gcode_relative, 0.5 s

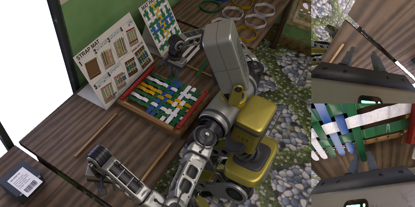R 409 -151 49, 0 1 -100, 100 3 0, 24. L 257 537 106, 0 0 -100, 88 48 0, 50. Base. Camera -202 878 1206, 38 -53 -76, -82 -58 0

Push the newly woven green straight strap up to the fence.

T1 G91 G1 X1.9 Y-27.7 Z1.7
